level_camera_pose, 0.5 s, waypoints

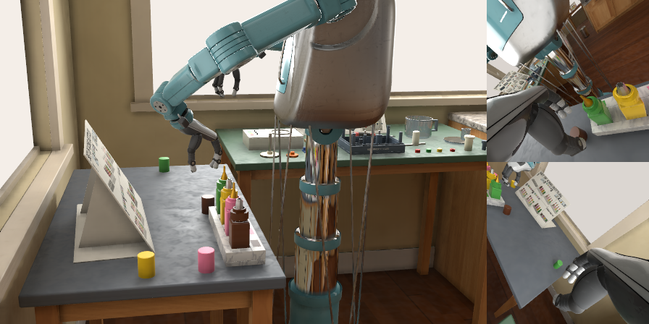R -55 311 2114, 0 100 0, -87 0 -49, 35, tips 16 22 124, 21 72 126, 4 72 125. L -104 423 1502, 0 100 -1, -80 0 -60, 53, tips 16 -12 125, 21 -80 125, 4 -81 125. Base. Camera 588, 0 26 96, 100 -1 0
R486578778500600500413500451035t500500500i500500500m500500500 L474606626500600499420500440053t500500500i500500500m500500500 B500500500

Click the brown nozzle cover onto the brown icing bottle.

R486578778500600500413499451035t500499500 L476625643500600500460500408054
